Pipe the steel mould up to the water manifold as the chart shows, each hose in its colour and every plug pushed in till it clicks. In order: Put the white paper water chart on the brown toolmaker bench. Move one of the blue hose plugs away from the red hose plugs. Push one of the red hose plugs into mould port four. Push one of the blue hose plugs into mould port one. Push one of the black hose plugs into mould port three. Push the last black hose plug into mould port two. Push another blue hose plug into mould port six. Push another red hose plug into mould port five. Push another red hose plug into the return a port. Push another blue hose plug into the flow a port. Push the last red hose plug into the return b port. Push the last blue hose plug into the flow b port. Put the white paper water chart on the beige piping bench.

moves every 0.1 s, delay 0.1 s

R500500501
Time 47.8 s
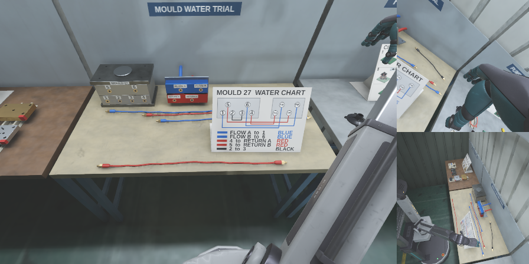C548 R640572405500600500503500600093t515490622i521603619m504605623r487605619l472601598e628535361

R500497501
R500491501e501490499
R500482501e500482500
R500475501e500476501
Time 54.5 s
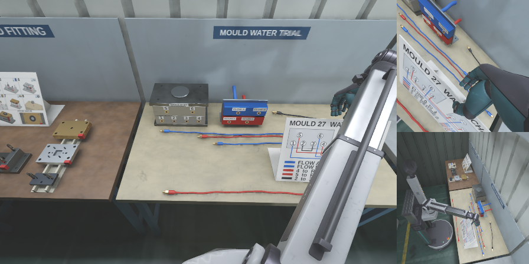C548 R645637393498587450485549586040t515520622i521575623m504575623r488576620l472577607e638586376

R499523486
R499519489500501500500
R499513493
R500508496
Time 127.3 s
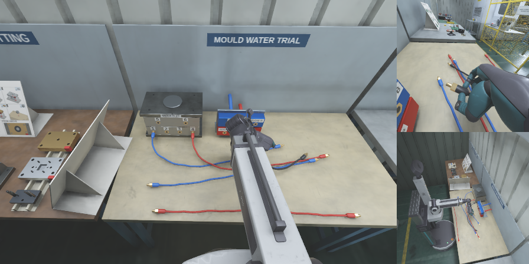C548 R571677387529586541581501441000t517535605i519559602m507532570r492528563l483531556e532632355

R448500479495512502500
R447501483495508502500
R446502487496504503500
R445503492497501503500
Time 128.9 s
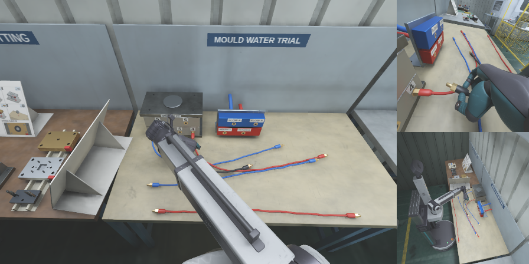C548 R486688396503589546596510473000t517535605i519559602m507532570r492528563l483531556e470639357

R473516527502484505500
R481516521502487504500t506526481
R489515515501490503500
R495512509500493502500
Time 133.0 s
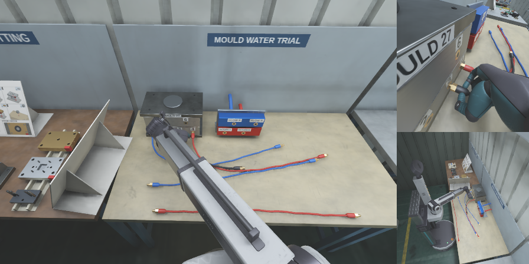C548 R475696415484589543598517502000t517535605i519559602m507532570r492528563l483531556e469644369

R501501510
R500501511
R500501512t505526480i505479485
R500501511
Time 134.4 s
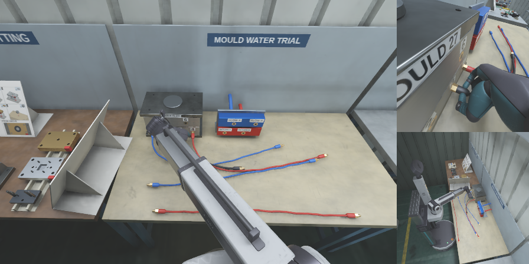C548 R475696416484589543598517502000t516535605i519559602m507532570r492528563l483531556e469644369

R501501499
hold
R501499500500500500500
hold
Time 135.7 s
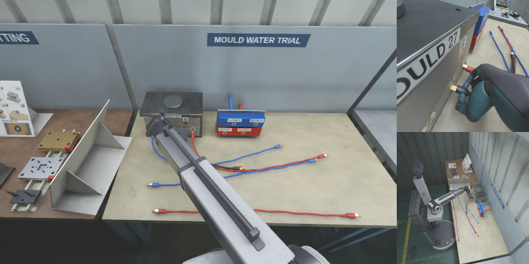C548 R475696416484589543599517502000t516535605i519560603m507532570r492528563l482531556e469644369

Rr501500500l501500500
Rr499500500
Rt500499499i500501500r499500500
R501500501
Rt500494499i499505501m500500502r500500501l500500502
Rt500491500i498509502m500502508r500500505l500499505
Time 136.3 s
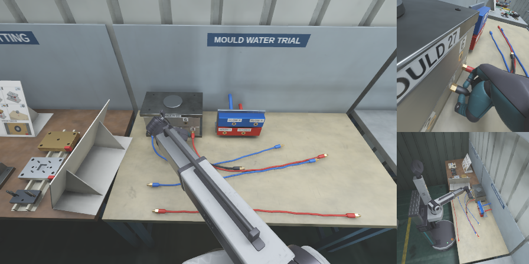C548 R475696416484589543599517502002t516531605i519563603m507532570r492528564l483531556e469644369

Rt501491500i498510502m500501511r500502509l500500507
Rt501496499i499505501m499502511r500501506l500501510
Rm499503508r499502508
Rt500501499i500499500m499503506r499501503l500501503
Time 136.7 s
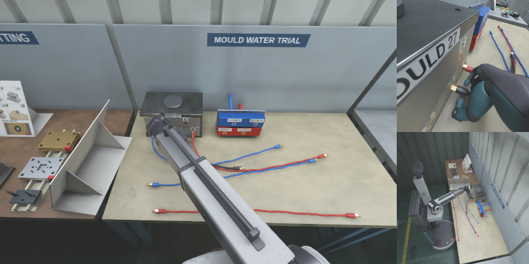C548 R475696416484589543599517502015t517523604i517572605m506534583r492530574l482531566e469644369

R503496497499498500500m500501503r500501503l500501502
R506491491499496501500m500501502r500501502l500501502
R512487486497489501500
R520486484494481501500l500501503
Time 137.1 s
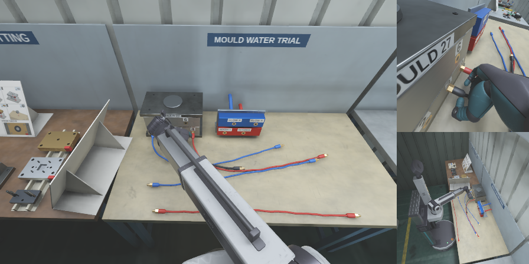C548 R477693412480590539598518509015t517524604i517571605m506536586r491531578l482532568e473640365

R525488485493474501500
R526491487492471500500
R525494490492470499500l500500501
R524496491493470499500
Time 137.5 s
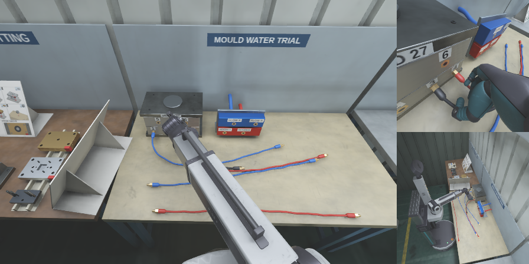C548 R487689406468593518587521544015t517524604i517571605m506536586r491531578l482533570e491635358

R523497492493470498500
R523498492494470497500
R522499493494470497500
R521500493494470497500
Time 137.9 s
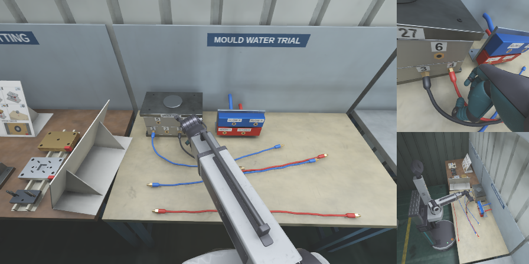C548 R496689401469595495562524575015t517524604i517571605m506536586r491531578l482532570e505632357

R521500493495469496500
R521500493496469495500
R521500493497470495500
R520501494497470495500
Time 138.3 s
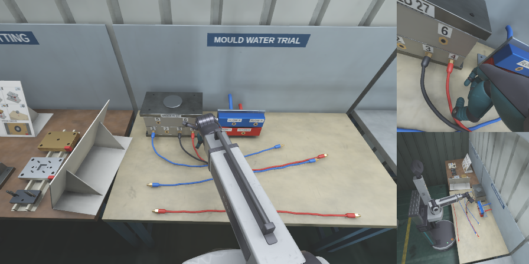C548 R504689397481596478526527593015t517524604i517571605m506536586r491531578l482532570e516631357

R519501493498469495500
R519501493499469495500
R519502493499469496500
R518502493499469496500
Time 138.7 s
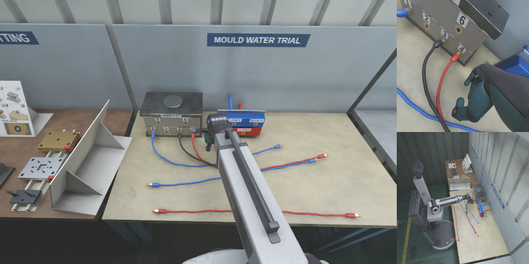C548 R513689394499596471485528595015t517524604i517571605m506536586r491531578l482532570e525631358

R518502493500469496500
R518502493501469497500
R518502493500470497500
R517502493500470497500
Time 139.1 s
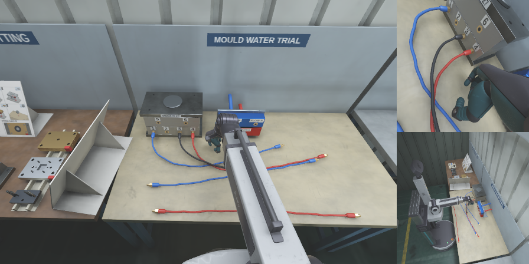C548 R520690391516596475447529580015t517524604i517571605m506536586r491531578l482532570e532631358

R517502493501469498500
R517502493501469499500
R517502493500469500500
R516502493499469500500
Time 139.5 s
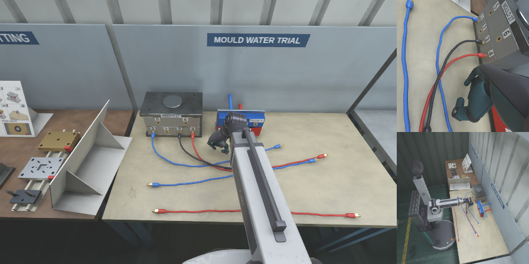C548 R527691388527595487418530549015t517524604i517571605m506536586r491531578l482532570e539632359

R515502493499469501500
R515502493498469501500
R515501494497469501500
R514501495496470501500
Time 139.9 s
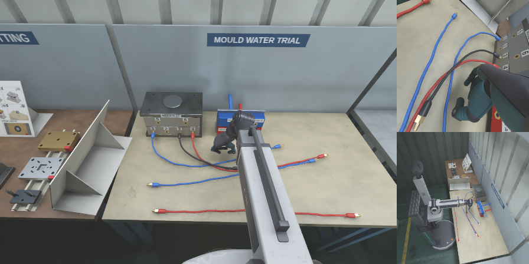C548 R533691385529596497405529508015t517524604i517571605m506536586r491531578l482532570e545632363

R513501495495471501500
R511502495495472500500
R510501496495474500500
R509501496494476499500
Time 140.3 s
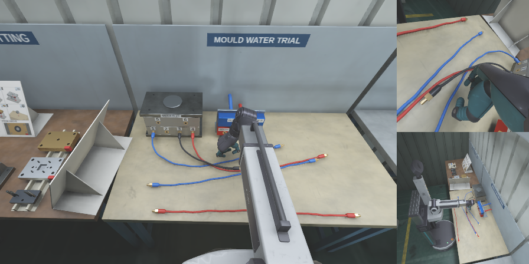C548 R538692383527596503409527467015t517524604i517571605m506536586r491531578l482532570e547633369

R508501497494477499500
R507501497494478498500
R507501497494479498500
R506501498494480497500
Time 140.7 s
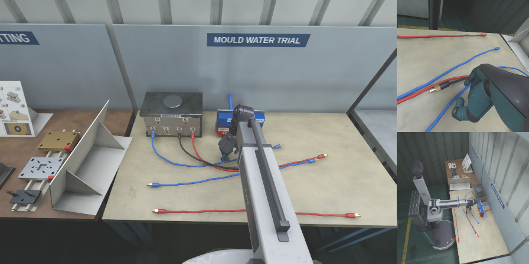C548 R541692381528596504425524438015t517524604i517571605m506536586r491531578l482532570e545635374

R505501498495481497500
R505501498495482496500
R505501497494482496500
R504501498494482495500
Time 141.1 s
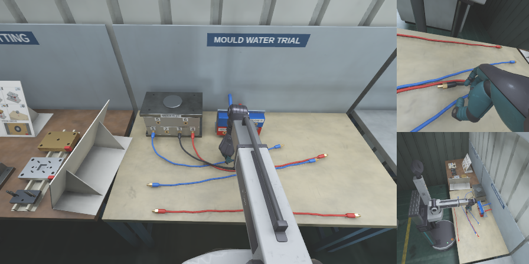C548 R543693380531595505446522419015t517524604i517571605m506536586r491531578l482532570e540636377

R504501498495483495500
R503501498495483495500
R503502498495484494500
R502502499496484494500
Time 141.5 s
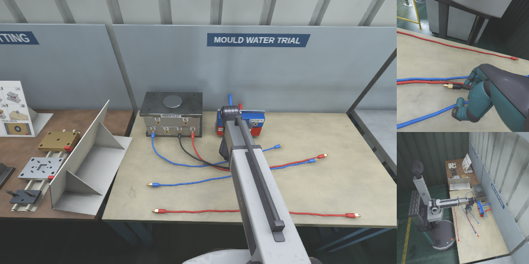C548 R545693379536593507470519407015t517524604i517571605m506536586r491531578l482532570e533639378

R502503499496484494500
R502503498496485493500
R501503498497486493500
R501503498498488494500
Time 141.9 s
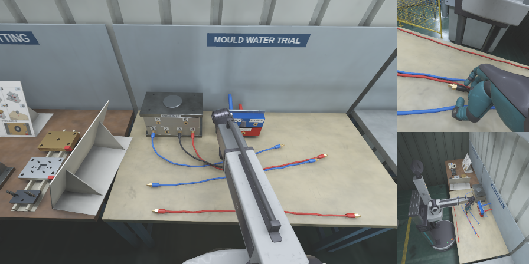C548 R545694379543590511492515401015t517524604i517571605m506536586r491531578l482532570e526642376

R501505499498491495500
R501506500499494496500
R500505500
R500502500500499499500
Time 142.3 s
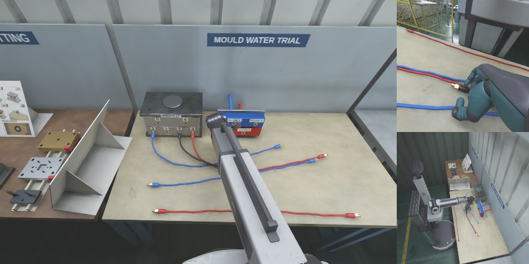C548 R545696378547587514503514401015t517524604i517571605m506536586r491531578l482532570e522645375

hold
hold
hold
R502500496t500502500i500498500
R503500490t501505500i501495500
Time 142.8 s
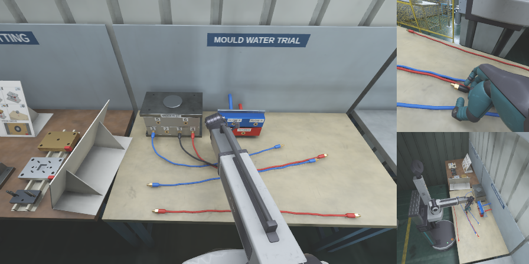C548 R545696378547587514503514401014t517524604i517571605m506536586r491531578l482532570e522645374

R504504488500499501500
R503509489i501495500
R502512494t500502500
R501513498t500502500
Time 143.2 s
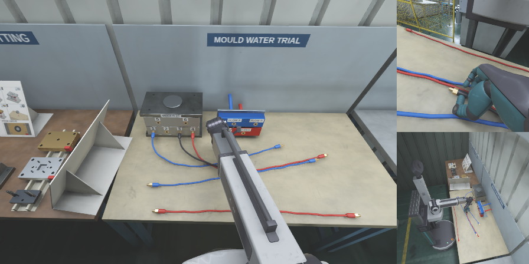C548 R546699373546587514504514401007t518529604i518565605m506536587r491531578l482532570e523647369

R501510501t500502500
R501506502t500501499i500496498m500500499r500500499l501500500
R501503504t500499500i500499500m500500501l500500501
R500501507t500501500m500500501
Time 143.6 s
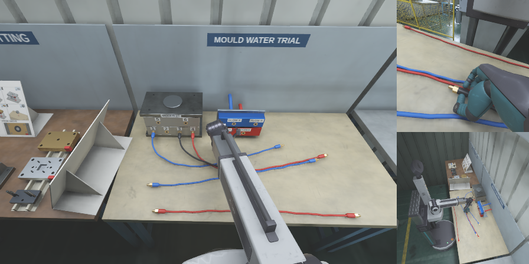C548 R546702374546587514504514401004t518531604i518563604m506536586r491532578l482532570e523650370

R500501509
R500501509t500501500
R500503507
R499506505
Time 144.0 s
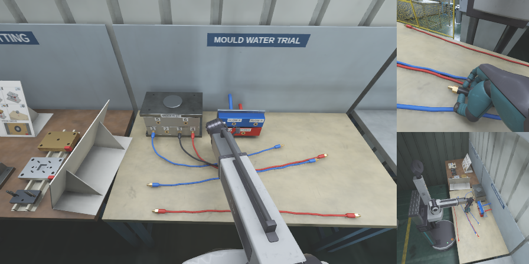C548 R546703377546588514504514401003t518532604i518564605m506536587r491532578l482532571e522650373

R499507502i499501499
R500507501
hold
hold
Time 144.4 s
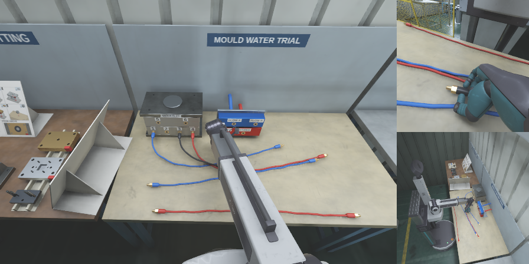C548 R546705377546588514504513401004t518532604i518564604m506536587r491531578l481532570e522652374

hold
Rt500502500i500499500
R501502501t500504500i501496500
Rt500505500
